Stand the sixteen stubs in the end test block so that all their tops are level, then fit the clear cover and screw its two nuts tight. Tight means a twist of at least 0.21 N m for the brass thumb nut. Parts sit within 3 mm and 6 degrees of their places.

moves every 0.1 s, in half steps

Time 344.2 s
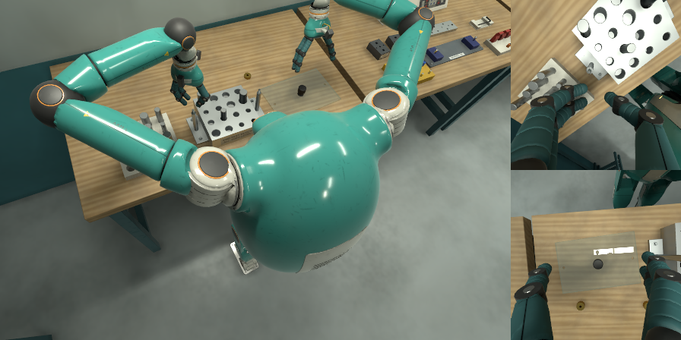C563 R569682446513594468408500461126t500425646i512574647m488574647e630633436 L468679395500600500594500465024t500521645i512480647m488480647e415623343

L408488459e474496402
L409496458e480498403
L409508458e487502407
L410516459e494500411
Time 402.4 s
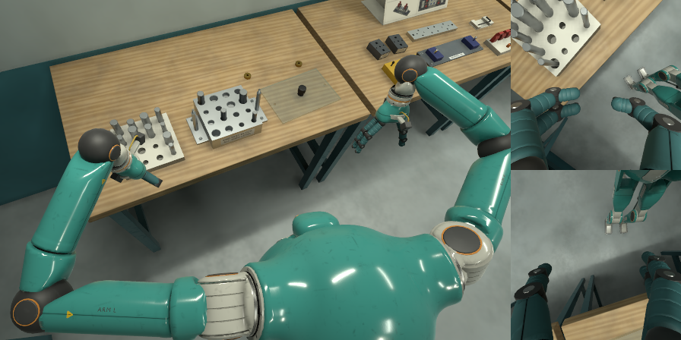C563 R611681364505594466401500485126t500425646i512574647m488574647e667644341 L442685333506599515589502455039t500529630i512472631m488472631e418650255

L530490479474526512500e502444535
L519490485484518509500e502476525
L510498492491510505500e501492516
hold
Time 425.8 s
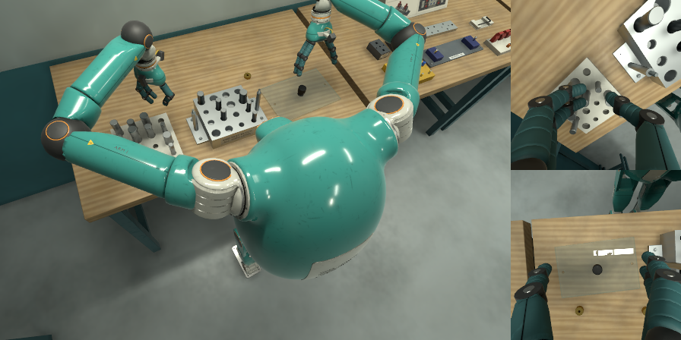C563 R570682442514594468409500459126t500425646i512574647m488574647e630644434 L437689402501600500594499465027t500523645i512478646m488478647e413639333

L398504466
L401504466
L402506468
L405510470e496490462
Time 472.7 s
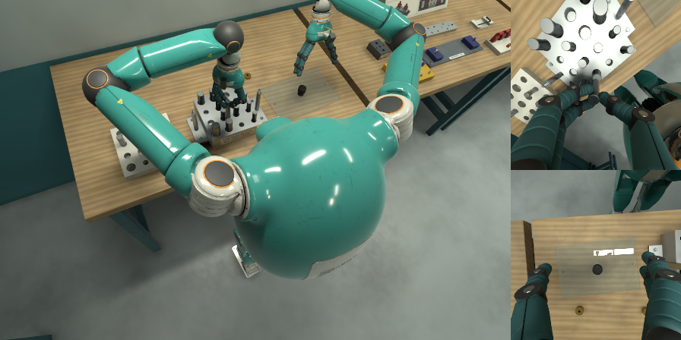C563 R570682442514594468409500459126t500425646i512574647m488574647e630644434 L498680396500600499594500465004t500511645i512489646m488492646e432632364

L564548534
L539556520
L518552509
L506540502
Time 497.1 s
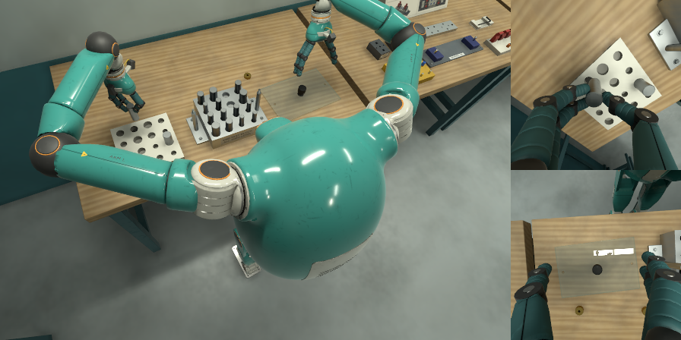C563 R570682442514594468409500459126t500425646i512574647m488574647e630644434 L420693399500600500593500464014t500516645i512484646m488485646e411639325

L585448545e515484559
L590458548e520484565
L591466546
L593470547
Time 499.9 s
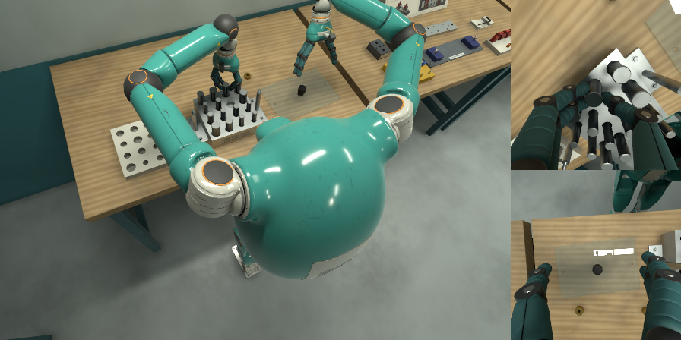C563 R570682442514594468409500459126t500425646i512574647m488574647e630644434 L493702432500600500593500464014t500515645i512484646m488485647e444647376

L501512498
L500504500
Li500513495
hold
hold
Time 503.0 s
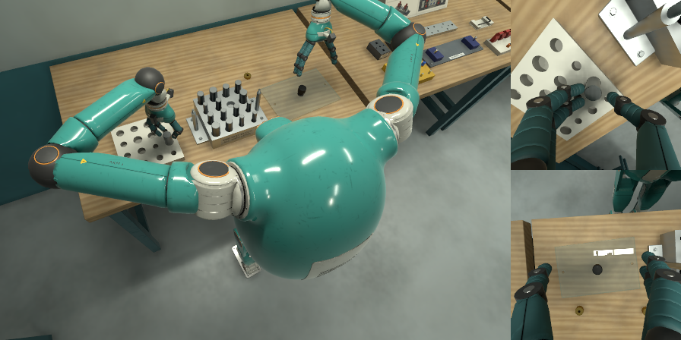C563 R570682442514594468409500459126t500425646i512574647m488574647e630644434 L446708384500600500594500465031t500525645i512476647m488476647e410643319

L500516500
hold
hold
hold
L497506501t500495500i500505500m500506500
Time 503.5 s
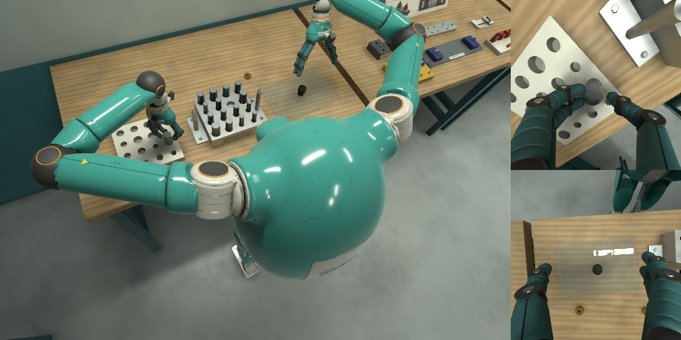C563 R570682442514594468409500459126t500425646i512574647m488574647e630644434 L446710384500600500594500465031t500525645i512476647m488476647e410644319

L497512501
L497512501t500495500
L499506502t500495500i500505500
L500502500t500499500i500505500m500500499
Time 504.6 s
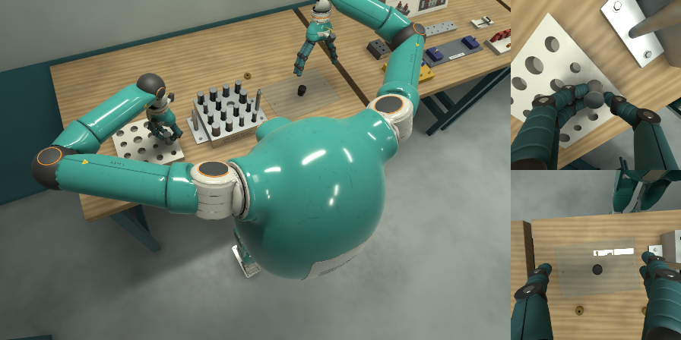C563 R570682442514594468409500459126t500426646i512573647m488573647e630644434 L445712384500600500594500465019t500518645i512482646m488482647e410645319

R498516503505498503500e507492497 L502446501
R498524506510498504500t500510499i500489499m500489499e510484495 L506416506t500485494i500512496m500513496
R496532510511498505500t500507499i500490499m500490499e513484494 L516398512t500483493i500513495m500514495
R495540511513496506500t500506500i500489500m500489500e514490492 L530398524t500482493
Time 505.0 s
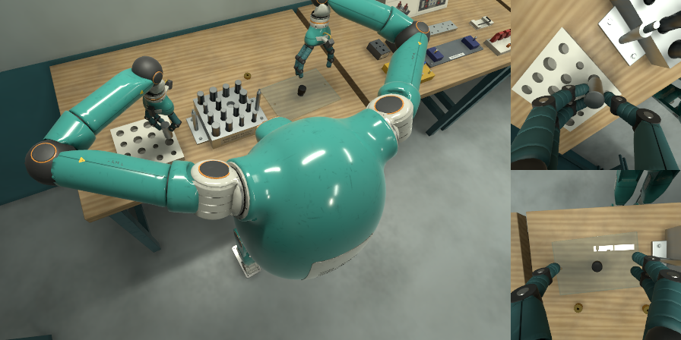C563 R569686443512596473409500458105t500438646i512560647m488560647e632642434 L446699385500600500594500465018t500518645i512482646m488483647e411638320

R497546512515496507500t500506500i500488500m500488500e516502494 L546410536
R497546512515496507500t500506500i500487500m500487500e517510492 L562426549
R498550511514496509500t500507500i500488500m500488500 L574444554
R497544512515496510500t500508500i500488500m500488500 L581456559
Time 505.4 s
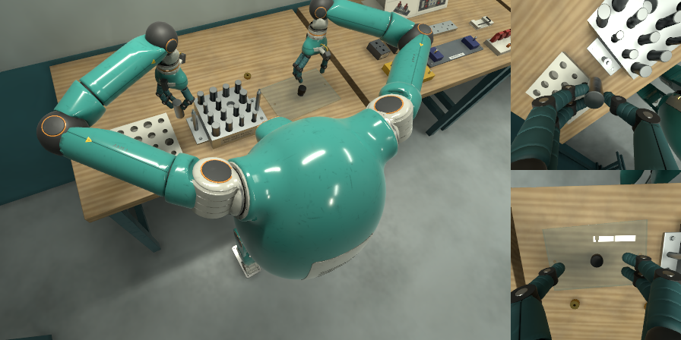C563 R568697447507599485411500455081t500446645i512544646m488544646e635644432 L460679395500600500594500465018t500518645i512482646m488483647e415634337

R496546510515496507500t500509500i500488500m500488500 L585472561
R496540507513498506500t500509500i500488500m500488500 L585486564
R497536505510498506500t500509500i500495500m500495500 L584498565e556494590
R500532504510498506500t500509500i500495500m500495500 L585512568e561500584
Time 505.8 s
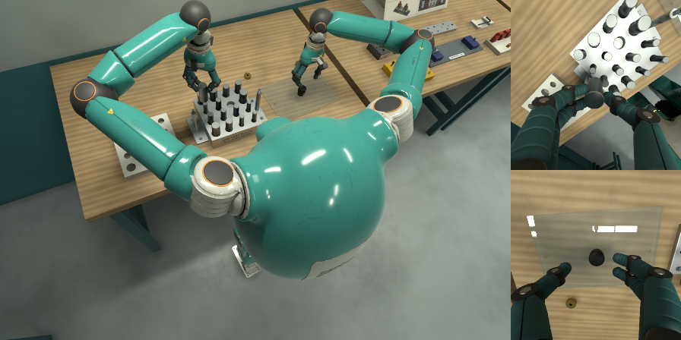C563 R567706449503600494412500453058t500456646i512532647m488532647e637647431 L478676409500600500594500465018t500518645i512482646m488483647e426633358

R502526504508498505500t500512500 L584522565e564508579
R501518503507498504500t500501500i500499500m500499500e509514494 L575542557e558520565
R499518502t500506499i500493499m500493499 L560560548
R497510501502500501500t500503500i500499500m500499500 L537566531
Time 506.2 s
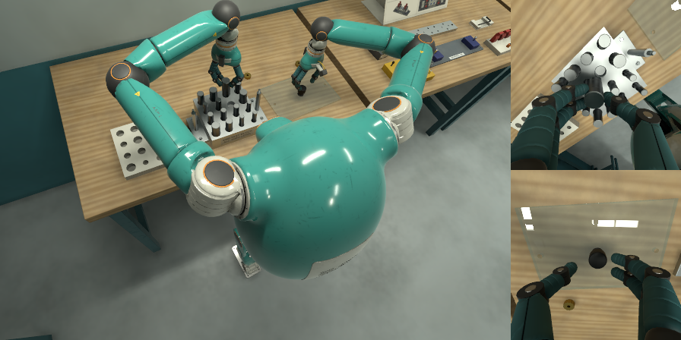C563 R567711449500600499412500452049t500464645i512529647m488529647e639650430 L495685421499600499594500465018t500518645i512482646m488483647e440637372

R500508500t500505500 L518562516
Rt500501500i500501500m500501500 L507546504
R501502498t500508499i500494499m500494499 L503528499
Rt500502500i500501500m500501500 L503512499
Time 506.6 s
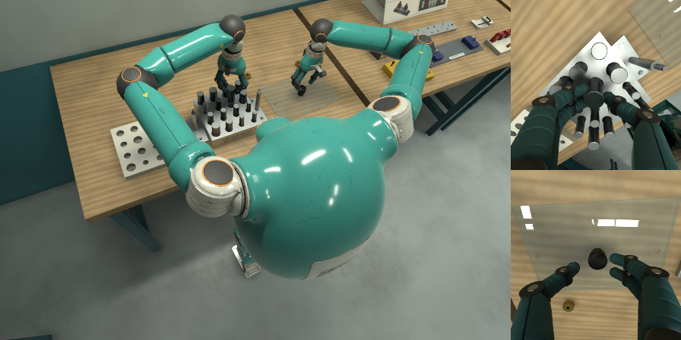C563 R567712449500600500412500452042t500468645i512527646m488527646e639651430 L498696423500600500594500465018t500518645i512482646m488483647e442643374

R500502500
L500498500
hold
hold
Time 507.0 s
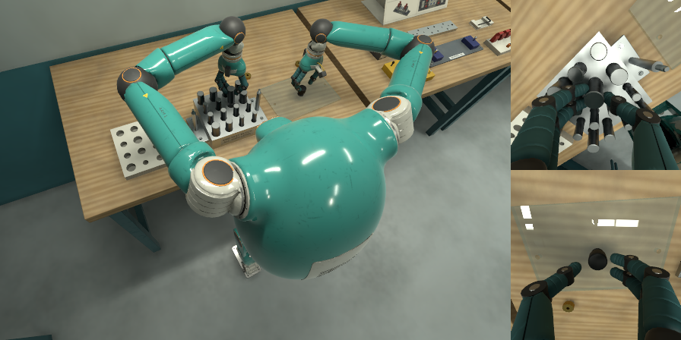C563 R567712449500600500412500452041t500470645i512529646m488529646e639651430 L498697424500600500594500465018t500518645i512482646m488483647e442643374

L499500494
L498502492
L499504490
L498506492
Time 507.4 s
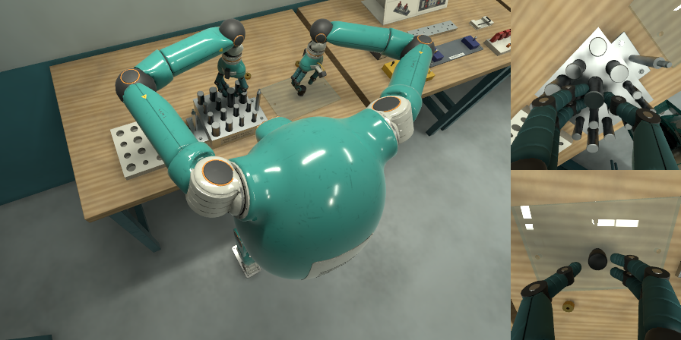C563 R567712449500600500412500452042t500470645i512529646m488529646e639651430 L498697422500600500594500465018t500518645i512482646m488483647e441644374

L498508496
L501510498
L501510498
L501510498
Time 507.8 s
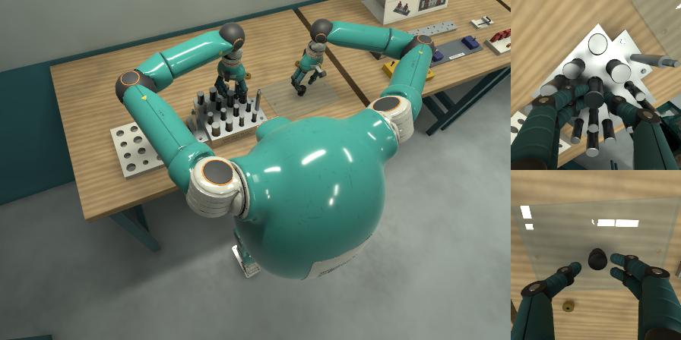C563 R567712449500600500412500452042t500470645i512529646m488529646e639651430 L497700421500600500594500465018t500518645i512482646m488483647e440645373

L500508500
L500510500
L500510500
L501510498
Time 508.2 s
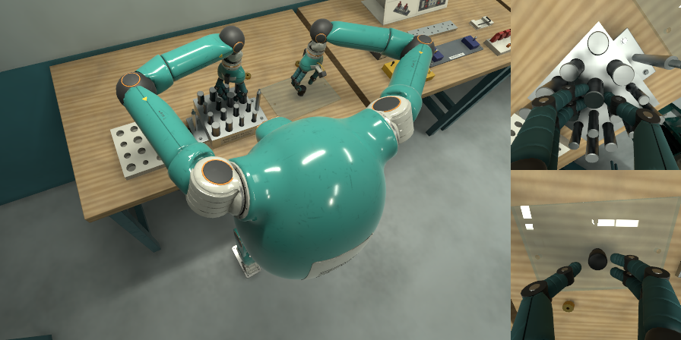C563 R567712449500600500412500452042t500470645i512529646m488529646e639651430 L497703421500600500594500465018t500518645i512482646m488483647e440646373

L501508498
L503508499
hold
L500504500
hold
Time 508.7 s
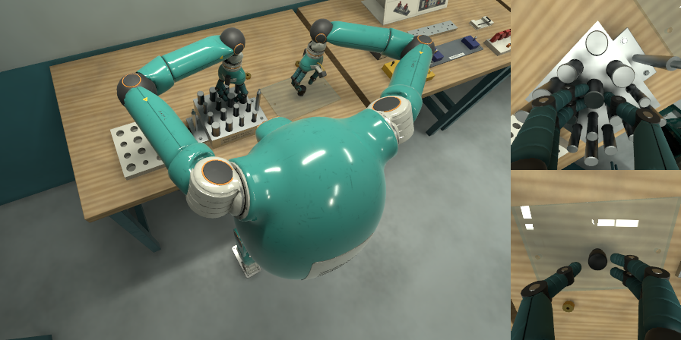C563 R567712449500600500412500452042t500470645i512529646m488529646e639651430 L498703421500600500594500465018t500518645i512482646m488483646e440647373

hold
R498512499t500505500i500495500m500495500
R498526499
R500528500
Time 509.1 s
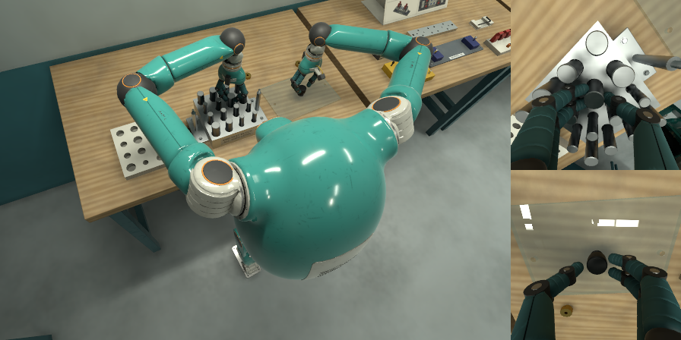C563 R567716449500600500412500452034t500474645i512525646m488525646e639652430 L498703421500600500594500465018t500518645i512482646m488483646e440647373

R499522502t500505500i500495500m500495500
R499514502t500505500i500496500m500496500
Ri500496500m500496500
Rt500505500i500496500m500496500
Rt500501500i500499500m500499500
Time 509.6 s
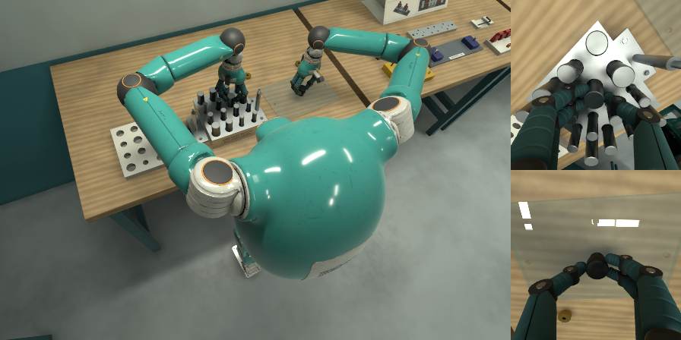C563 R567718449500600500412500452024t500479645i512521646m488521646e639654430 L498703421500600500594500465018t500518645i512482646m488483646e440647373

Rt500509497i500493498m500493498
Rt500518492i500486495m500486495
R500498500t500524489i500481493m500482493 L498506499t500487495i500510496m500511496
R502478501 L500504500t500496499i500504499m500504499
R503454499m500482493 L500502500t500501500i500499500m500499500
R500424500502500501500t500523490 Lt500502500i500498500m500498500
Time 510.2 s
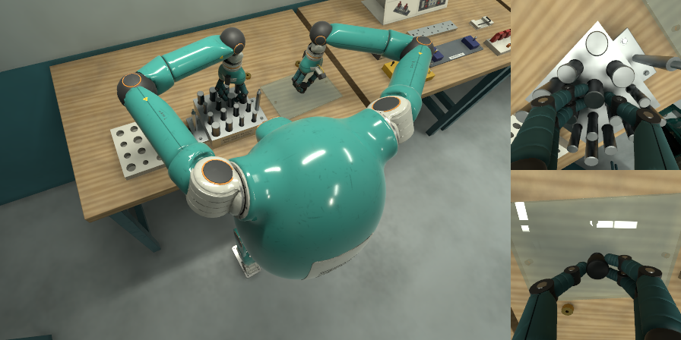C563 R568712449500600500412500452022t500481645i512520646m488520646e639652430 L498703422500600500594500465021t500519646i512481646m488482647e440647373

R498402499i500481493 L501496498t500503500i500497500m500497500
R493396496 L501474498t500504500i500496500m500496500
R485404493500502500500 L501448498t500505500i500495500m500495500
R466418483 L498432496500494500500m500497500
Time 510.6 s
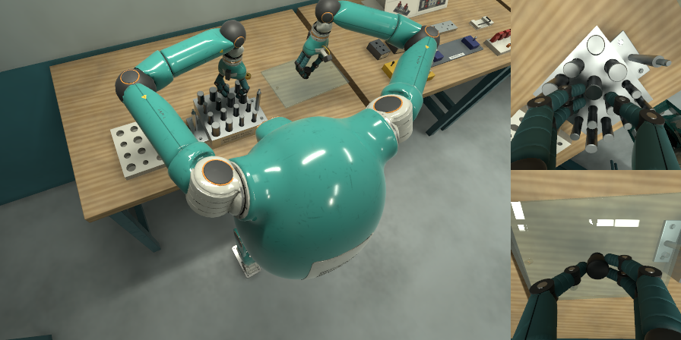C563 R565691448500600500412500453022t500481645i512520646m488520646e638643430 L498696421500600500594500465030t500524646i512477646m488477647e440644374

R442430472500502500500 L491428492500488500500t500502500i500499500
R424442463498502499500 L471432482500478500500
R417452459498502499500e418480528 L449442468498468499500
R414466457500502500500e419464522 L437454458498464499500
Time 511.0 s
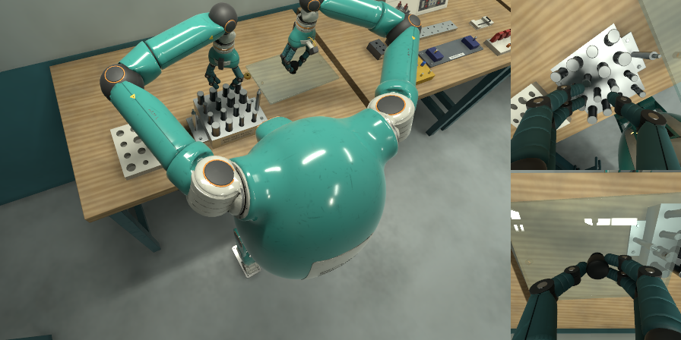C563 R549680440500600500411500454022t500481645i512520646m488520646e624639437 L490682416500600500599500484031t500525646i512476646m488476647e436636369

R412474456e417466518 L434462451500462500500
R411482453500502500500e409482516 L431472449500462500500
R410482452500504500500e406490509 L430472450500462500500
R410486452e405492504 L428478449497462501500
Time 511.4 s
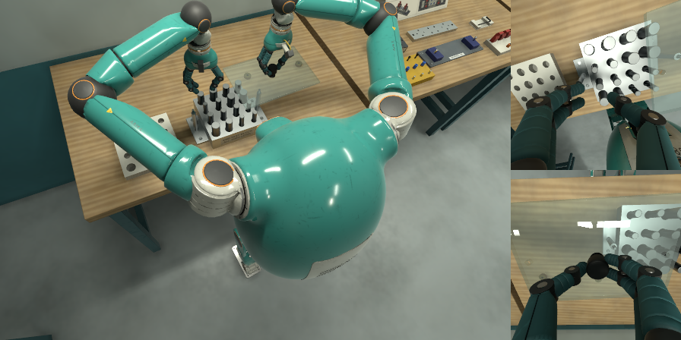C563 R529676430501600500410501456022t500481645i512520646m488520646e604634440 L475675405500600501599500513031t500525646i512476646m488476647e424632355

R410492452499502502500e404492498 L429482448497462501500
R410498452e406494492 L429486448498464499500
R407500453502502501500 L430484446500464500500
R409508454502502501500 L431488444500462500500
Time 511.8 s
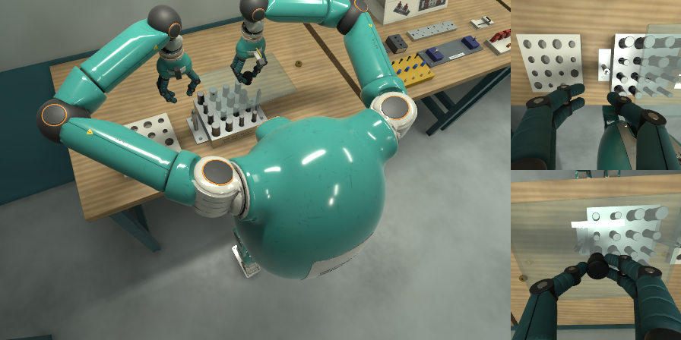C563 R509677420501600500410501457022t500481645i512520646m488520646e582633438 L459672394500600501592500540031t500525646i512476646m488476647e416629337

R416520456499502502500 L431496444499462502500
R434526465499502502500 L428498445499464502500
R456528477 L427500447500464500500
R477526488 L427504447498462499500
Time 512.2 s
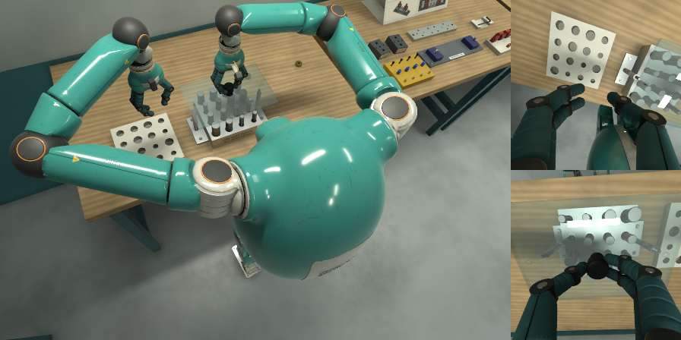C563 R496683414500600500409500458022t500481645i512520646m488520646e567635434 L443672382500600501576500564031t500525646i512476646m488476647e412627317

R492520495 L433508448498464499500
R500510500 L443514459500470500500
R502502501 L456520469499476502500
L473522483499482502500
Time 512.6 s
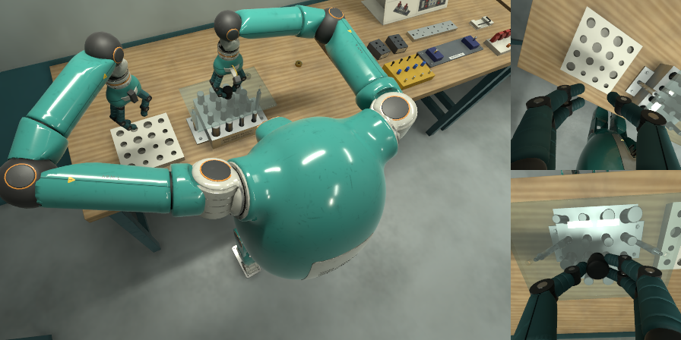C563 R495685413500600500409500458022t500481645i512520646m488520646e566637434 L431675374500600500561500579031t500525646i512476646m488476647e412625303

L488518492500490500500
R500496500 L497510498500496500500
hold
hold
hold
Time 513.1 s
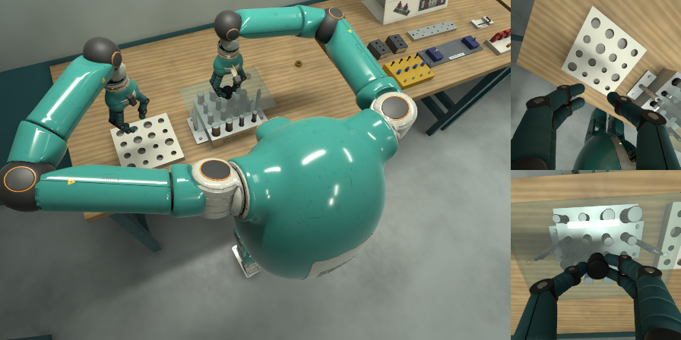C563 R495685413500600500409500458022t500481645i512520646m488520646e566637434 L430677373500600500558500581031t500525646i512476646m488476647e413625301

R500500500
R496502502499500502500
R496504502
R499502502
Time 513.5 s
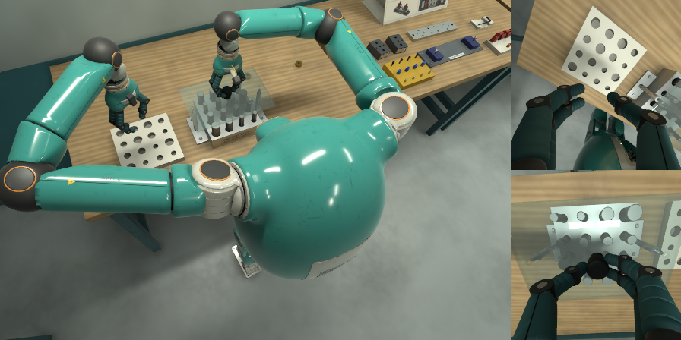C563 R495686414499600499409499458022t500481645i512520646m488520646e566638434 L431677373500600500558500581031t500525646i512476646m488476647e413625301

R500504500
R500506500
R500508500
R502508501
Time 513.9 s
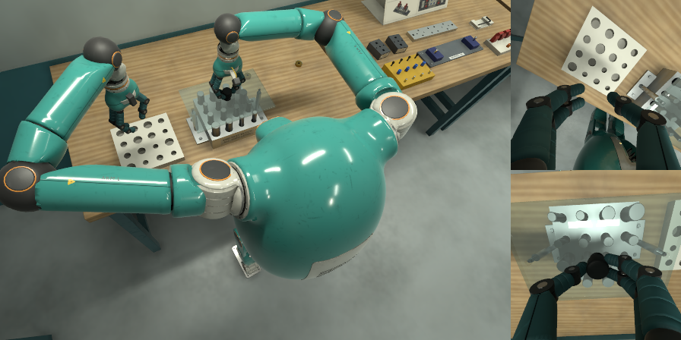C563 R495688414499600499409499458022t500481645i512520646m488520646e567639434 L431677373500600500558500581031t500525646i512476646m488476647e413625301

R502508501
R499508502
R499508502
R500510500
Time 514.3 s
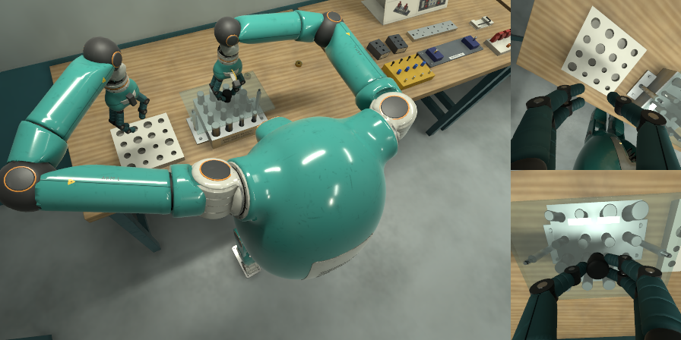C563 R495691414499600499409499458022t500481645i512520646m488520646e567641434 L431677373500600500558500581031t500525646i512476646m488476647e413625301

R500510500
R500508500
R500506500
hold
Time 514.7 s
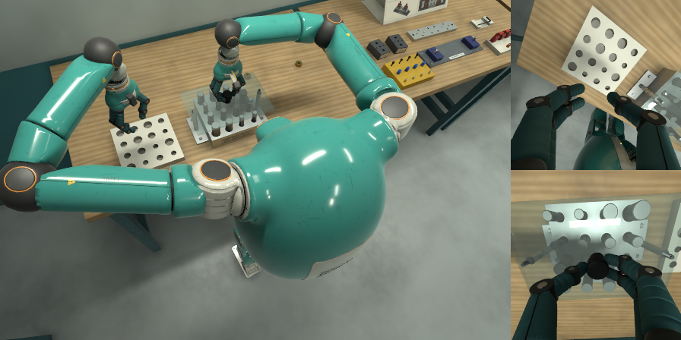C563 R495692414499600499409499458022t500481645i512520646m488520646e567642434 L431677373500600500558500581031t500525646i512476646m488476647e413625301

R500498500
hold
R500498500
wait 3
R500504500t500513496i500489497m500489497
